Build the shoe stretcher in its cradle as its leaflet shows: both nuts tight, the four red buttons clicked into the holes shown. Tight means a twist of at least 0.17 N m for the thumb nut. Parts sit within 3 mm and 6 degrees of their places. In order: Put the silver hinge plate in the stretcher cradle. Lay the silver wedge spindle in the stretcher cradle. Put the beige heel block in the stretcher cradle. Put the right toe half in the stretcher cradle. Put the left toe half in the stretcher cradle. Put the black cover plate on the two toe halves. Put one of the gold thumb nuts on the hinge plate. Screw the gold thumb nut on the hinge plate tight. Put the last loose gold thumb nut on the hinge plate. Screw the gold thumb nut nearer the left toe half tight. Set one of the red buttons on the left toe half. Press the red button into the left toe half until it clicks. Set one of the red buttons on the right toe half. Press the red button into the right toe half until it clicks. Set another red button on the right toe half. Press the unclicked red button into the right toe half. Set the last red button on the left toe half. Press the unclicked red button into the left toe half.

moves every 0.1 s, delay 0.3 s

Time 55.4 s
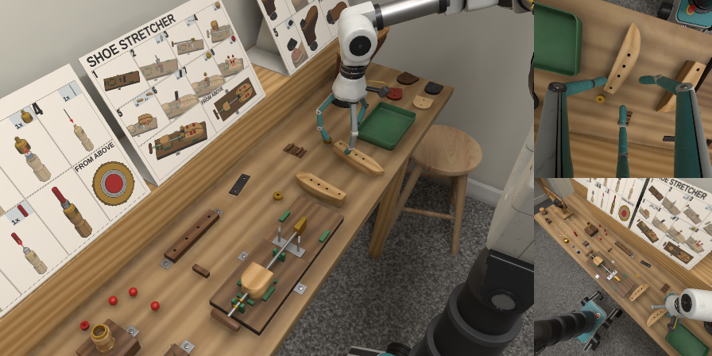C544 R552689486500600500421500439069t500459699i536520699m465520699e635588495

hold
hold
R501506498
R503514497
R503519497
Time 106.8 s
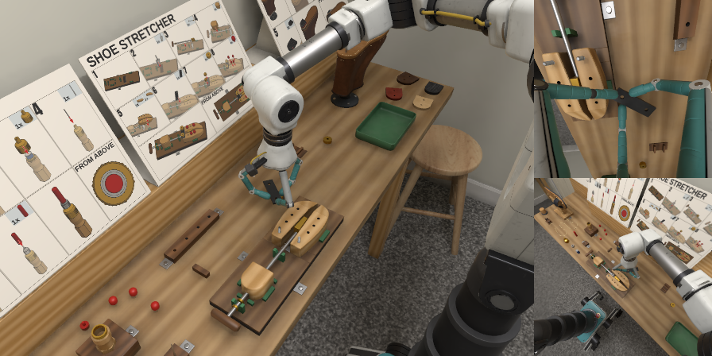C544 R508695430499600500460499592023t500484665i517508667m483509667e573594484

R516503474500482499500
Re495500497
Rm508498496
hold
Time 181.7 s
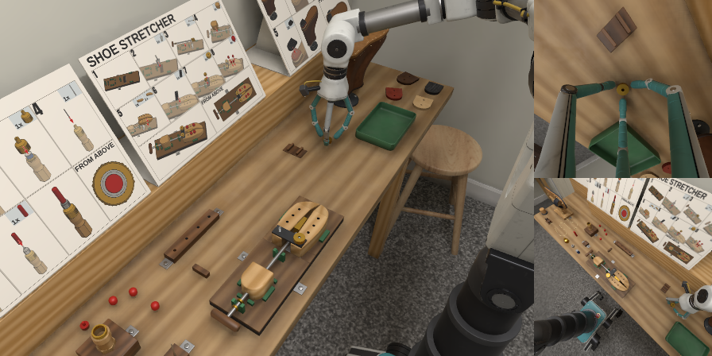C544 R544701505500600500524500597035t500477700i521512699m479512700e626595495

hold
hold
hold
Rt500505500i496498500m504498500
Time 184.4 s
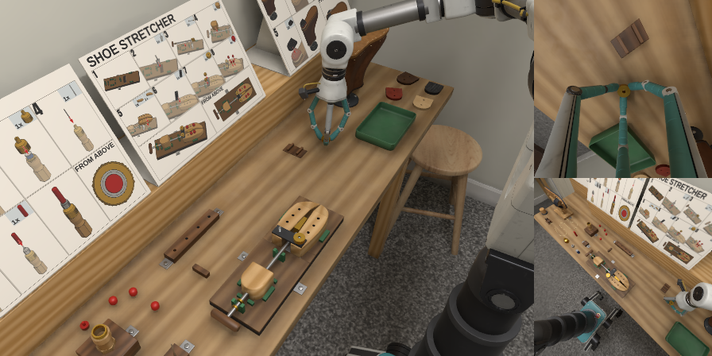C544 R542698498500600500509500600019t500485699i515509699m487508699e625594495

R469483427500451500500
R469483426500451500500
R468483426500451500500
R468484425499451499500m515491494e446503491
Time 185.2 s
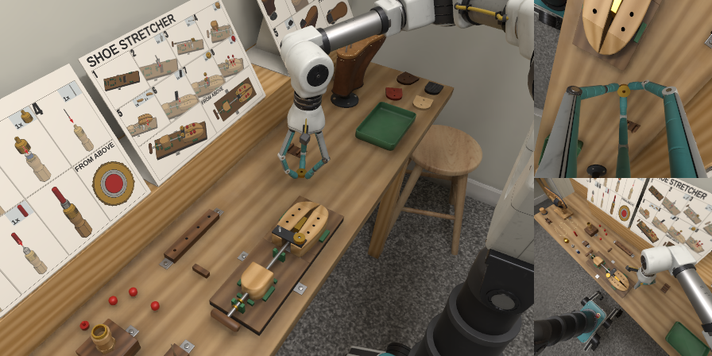C544 R522688451500600500415500552019t500485699i515509699m487508698e600597493

R473486431499456500500
R479494446499465500500
R486501464500476501500
R494505482500488501500
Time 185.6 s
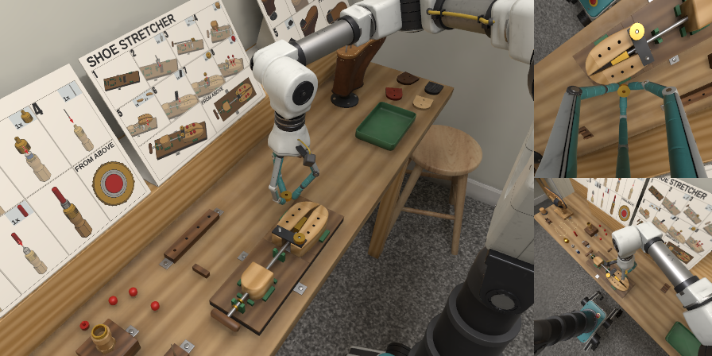C544 R512683427500600500400500499019t500485699i515509699m487508699e579597486

hold
hold
hold
R500499499500500500500
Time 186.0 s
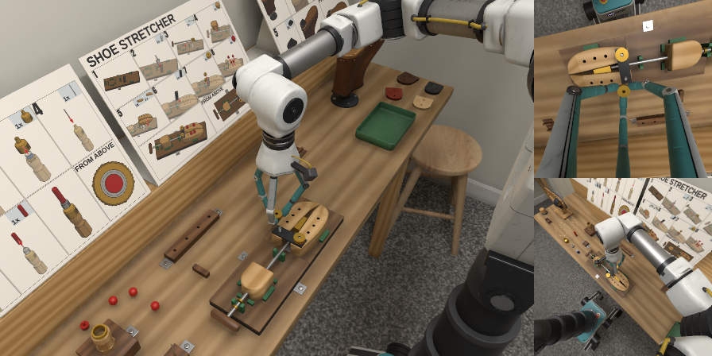C544 R507682415500600500404500473019t500485699i515509699m487508699e567598479

hold
R501500497
R504503493
R506506490
R506508490
R504506492
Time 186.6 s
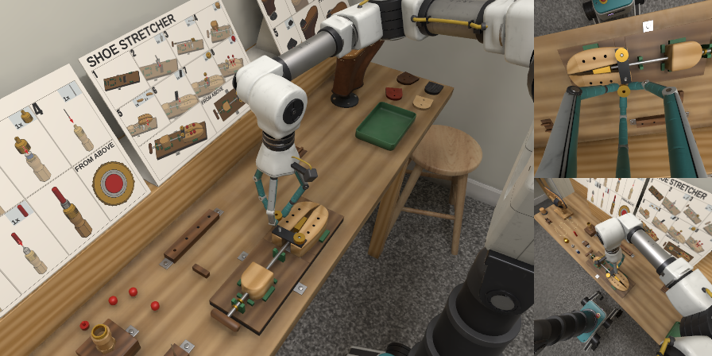C544 R507683415500600500404500472019t500485699i515509699m487508699e567598479

hold
R501501497
hold
hold
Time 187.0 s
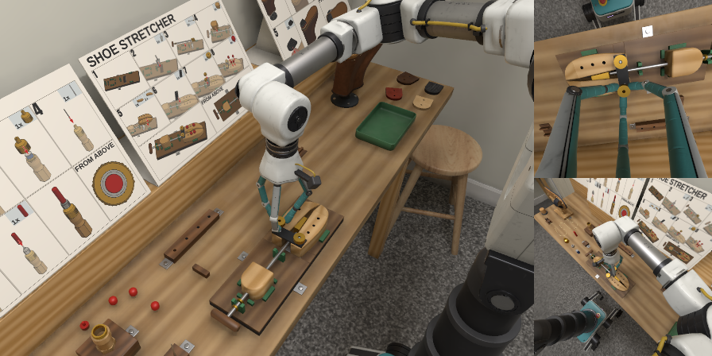C544 R509685412500600500404500472019t500485699i515509699m487508699e567600478

hold
Rt501514496i480486491m515491495
hold
hold
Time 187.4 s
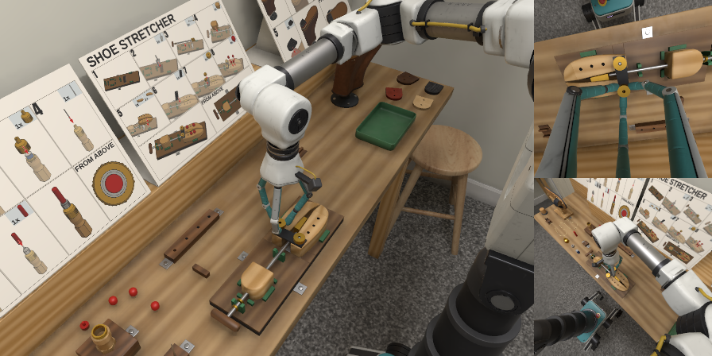C544 R509686412500600500404500472019t500485699i515509699m487508699e566600478

R500499498
hold
R500501498
R500502499
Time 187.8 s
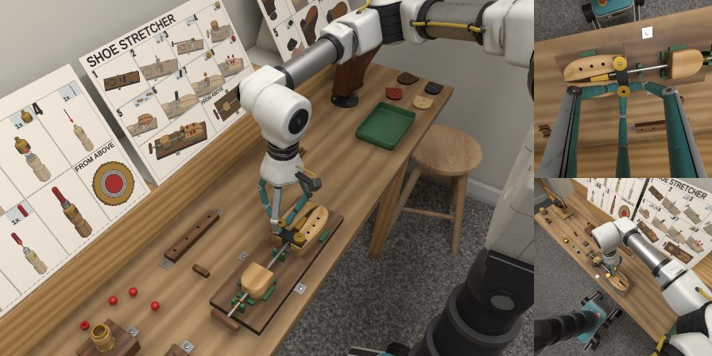C544 R509686412500600500404500472019t500485699i515508699m487508699e566600478

hold
R501501499
hold
hold
hold
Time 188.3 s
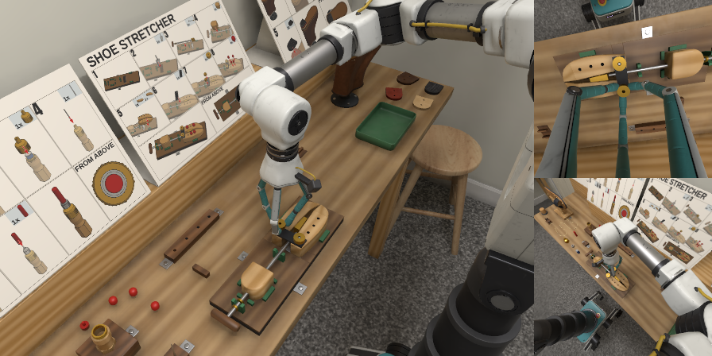C544 R509687412500600500404500472019t500485699i515508699m487508699e566601478

R500499499
Rt501514495m515493495
hold
R500500499
hold
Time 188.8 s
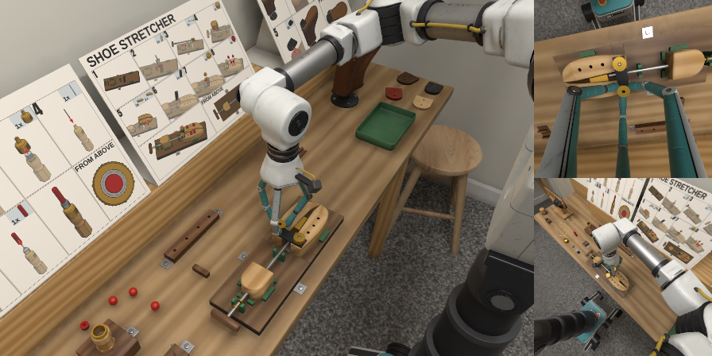C544 R509687412500600500404500472019t500485699i515508699m487508699e566601478

R500501498
hold
hold
hold
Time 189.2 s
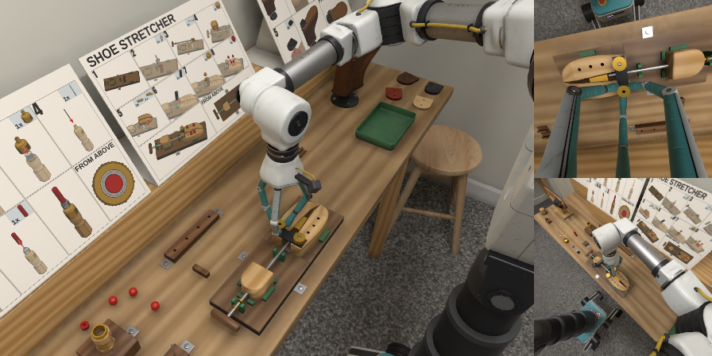C544 R509687412500600500404500472019t500485699i515509699m487508699e566601478

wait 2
R500501498
R500502498
R500502498
R500501498
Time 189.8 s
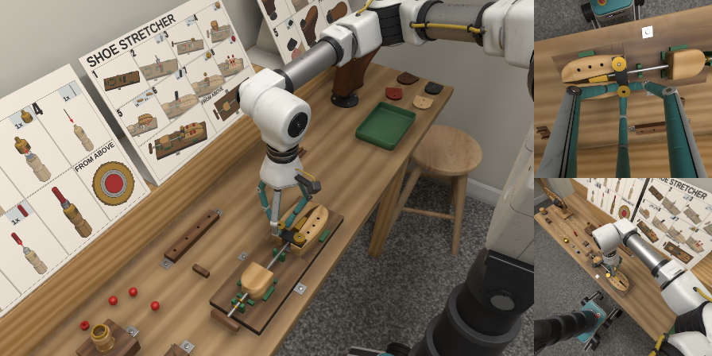C544 R509688411500600500404500472019t500485699i515509699m487508699e566601478

hold
hold
R500500498500523500500t501517494i477483489m518490493
R500500499500547500500t501520493i475482487m521488491
R500499499500566500500t501521493i474482487m523488490
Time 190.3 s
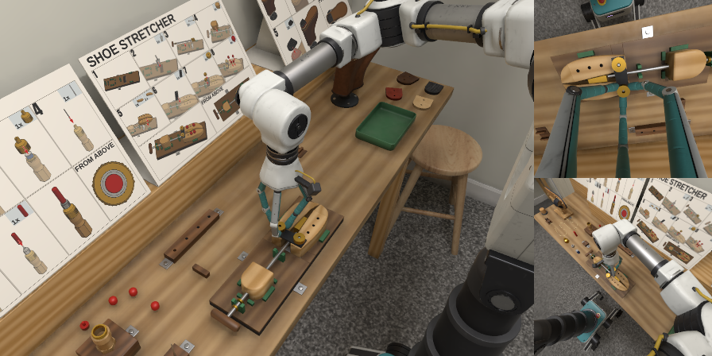C544 R509689411500600500404500472019t500485699i514508699m487508699e566601478

R500499499500572500500t501520492m523487490
R500499499501573500500t501520493i473487488m521483490
R500499499501574500500t501520493i472490488m518480490
R500499499501574500500t501520493i471491488m517479490
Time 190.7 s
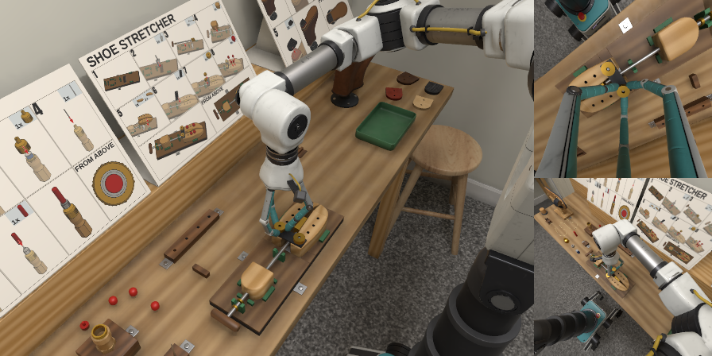C544 R509689411500600500402500522018t500485699i516504698m489511699e567604477

R500499499500574501500t501520493i471491488
R501499499500573501500t501520493m519479490
R501499499500573501500t501520493
R501499499500573500500t501520493i473489489
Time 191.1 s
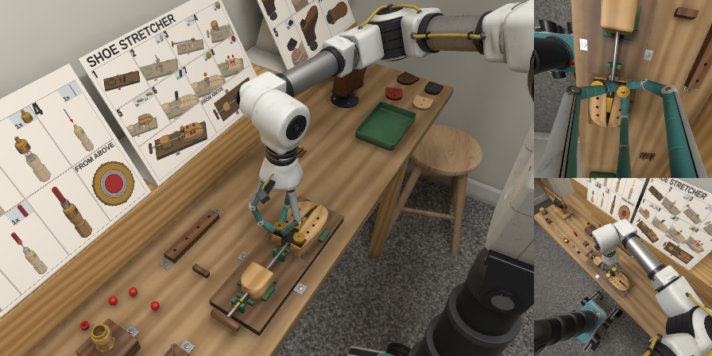C544 R509689411500600500443500582018t500485699i515504698m489511699e568609476

R501499499500574500500t501520493m521480489
R501499499500574500500t501520493i473490489
R501499499501574500500t501520493m521480489
R501499498501573500500t501520493i475489489e508522491
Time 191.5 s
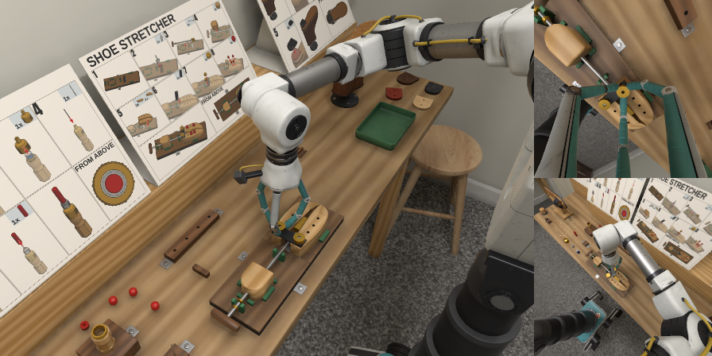C544 R508689411500600500523500597018t500485699i514506698m487509699e571614475

R501499498501573500500t501520493m523481489
R501498497500573500500t501520493m524482489
R501498497500574500500t501520493
R501499497500574500500t501520493i477487490
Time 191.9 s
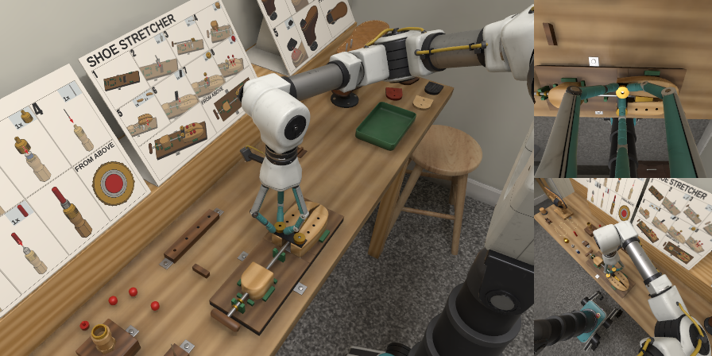C544 R509689412500600500589500546018t500485699i512508698m484507699e573620472

R501499498501574500500e505512493
R501499498501573500500e504509495
R500499498501573500500e501502499
R500499498500573500500e501502500
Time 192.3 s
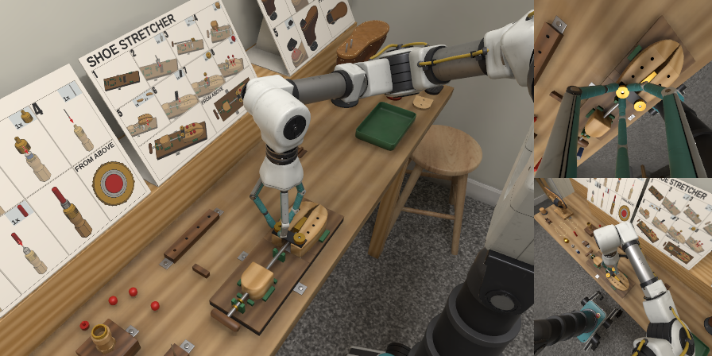C544 R509689412500600500589499455018t500485699i511508698m484507699e576628469

R499499499500574500500e501501500
R499499499500574500500
R500499499501570500500
R500499499501550500500
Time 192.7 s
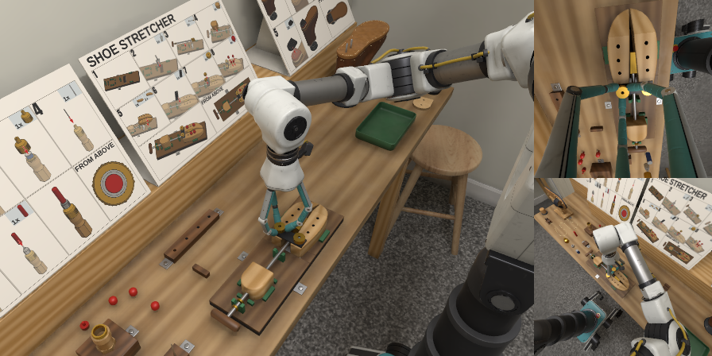C544 R509689411500600500536500407018t500485699i512508698m484507699e576630467

Rt501520493i478487490m525482488
R500499500500510500500
hold
hold
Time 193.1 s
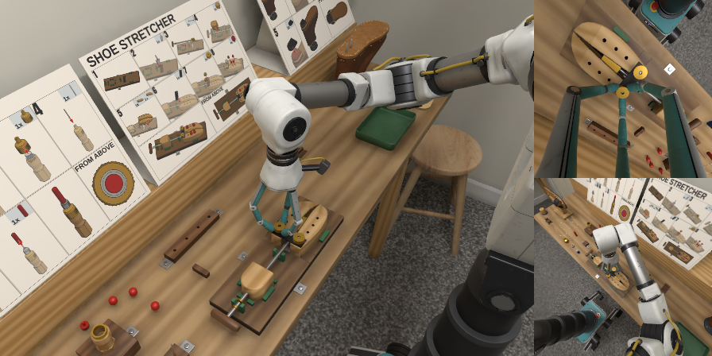C544 R509689411500600500455500410018t500485699i512508698m484508699e578634465

hold
R500499500500495500500t500510497i488493496m513490495
R500499500500488500500t500501500i500500501m500500501
R500499500501469500500t500499500i501500500m499500500
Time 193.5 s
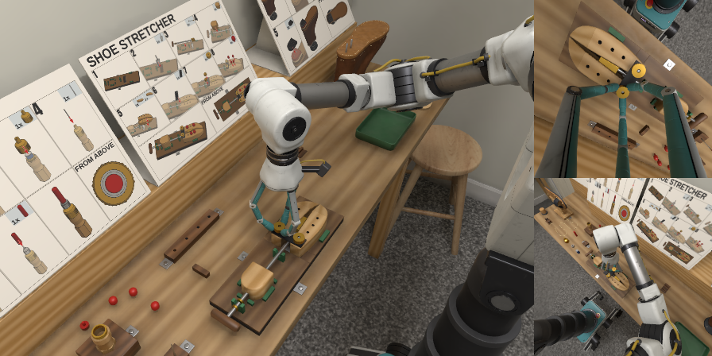C544 R509689411500600500451500413018t500485699i512507698m485508699e578634464

R500499500501450500500t500498500i501500500m499501500
R500499499500436500500t500498499i501500499m499501499
R500499499500430500500t500498499i502500499m498502499
R500499499500428500500t500497500i503501499m497502500
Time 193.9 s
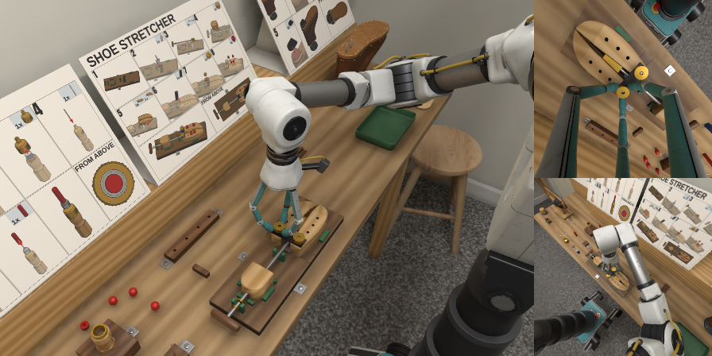C544 R509689411500600500462500407022t500484699i514509699m483509700e578633465

R500499499500428500500
R501499499500428499500t500497500m499500500
R501499499500428499500t500498501i501501501
R501499498500428499500i501501501m501500500
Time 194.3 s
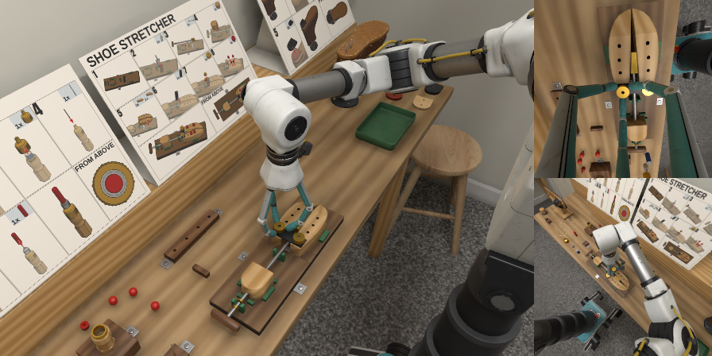C544 R509689412500600500546500411028t500481699i517510698m481511699e575626470

R500499498500428500500
R501498498500428500500i501500500
R501498499500428500500
R501499499500428500500
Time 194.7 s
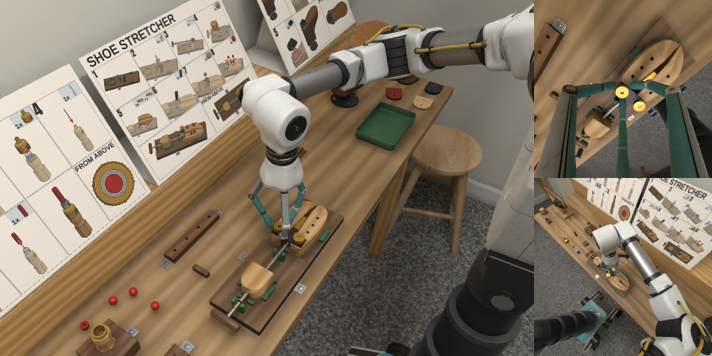C544 R509689412501600501597500474031t500478700i519511699m480511699e572619473

R500499499500428500500
R499499499499428499500
R500499499500428499500
R500499499500428499500
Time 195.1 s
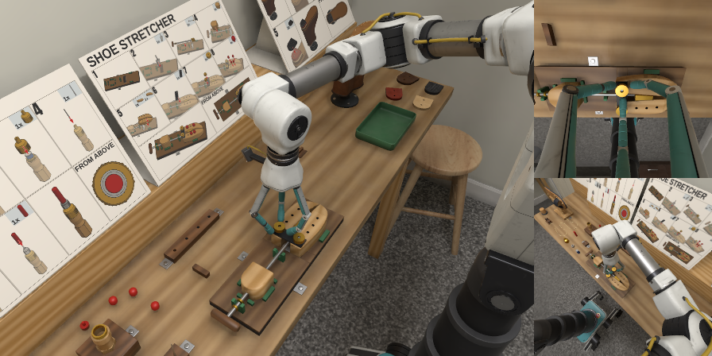C544 R509689412500600501584500554031t500478700i519511699m481511699e570613475

R500499499500428500500
R500499499499428500500
R500499499500428500500
R500499499500428500500
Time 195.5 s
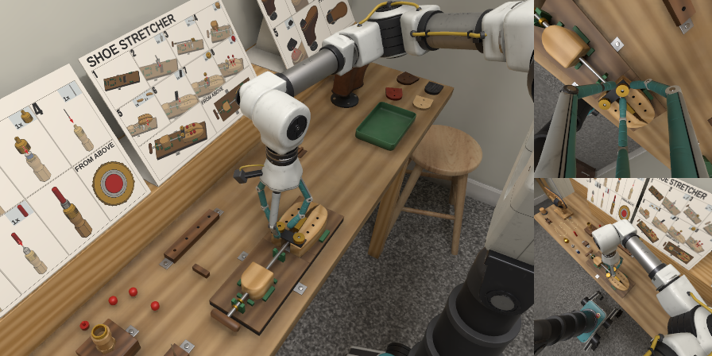C544 R509689412500600501527499596031t500478700i519511699m481511699e568607476

R501499498500428500500
R500499498500428499500
R501499499500428499500
R500499499500428500500
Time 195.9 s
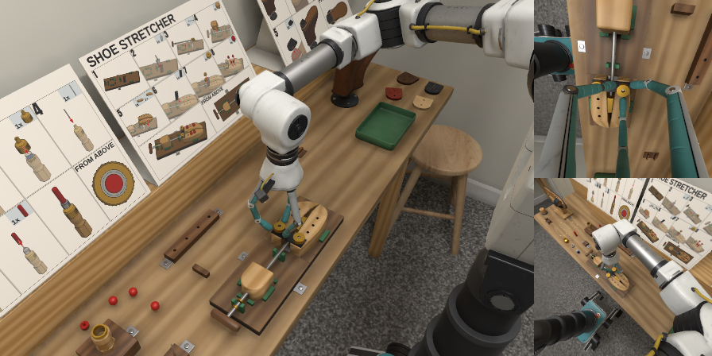C544 R509689412500600500438499579031t500478700i519511699m481511699e566602477

R501499499500432500500
R501499499500451500500
R500499499500473500500
R500499499
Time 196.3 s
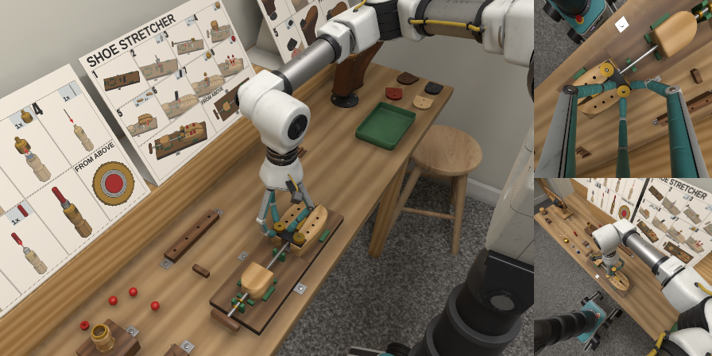C544 R509689411500600500400500508031t500478700i519511699m481511699e565598478

hold
hold
hold
Rt500506499i496498500m504498500
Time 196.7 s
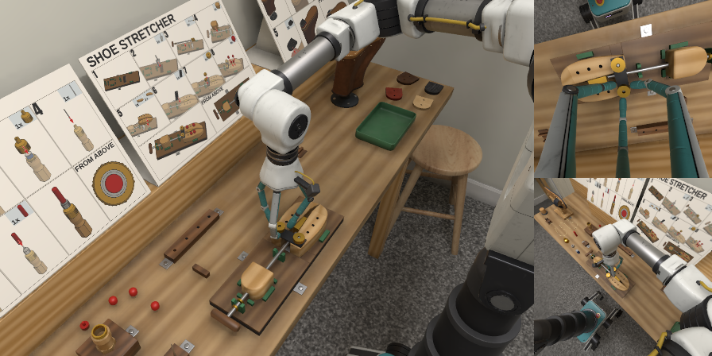C544 R509689411500600500403500475031t500478700i519511699m481511699e564596478

hold
Rt500506500m504498500
Rt500504500i501500500m504497500
Rt500499500i501500500m504497500
Rt500501500i499499500m501499500
Rt500509497i489494497m510494496
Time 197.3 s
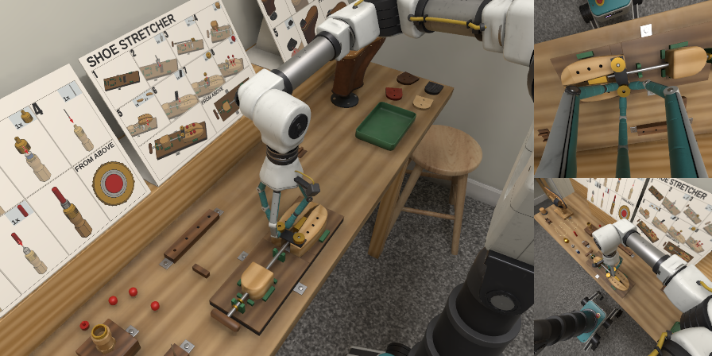C544 R509689411500600500403500475024t500483699i517510699m484509699e564596478

Rt500516495i481489493m518490492
R501499498500512500500t500513495i484491494m516491493
R501499498500535500500t500514495i482490493m518490492
R500499498500556500500i482491493
R500499498500568500500
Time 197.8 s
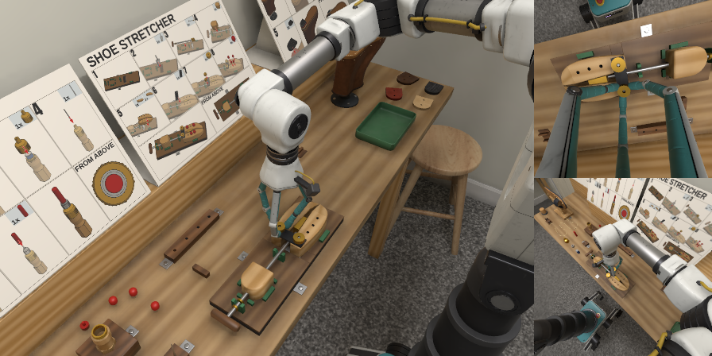C544 R509689412500600500403500475019t500486699i516509699m487507699e564596478

R500498498500571500500
R500498499500572500500
R500498499500573500500t500516495i479490492m520488492
R500498499501573500500t500513495i481492493m517490493
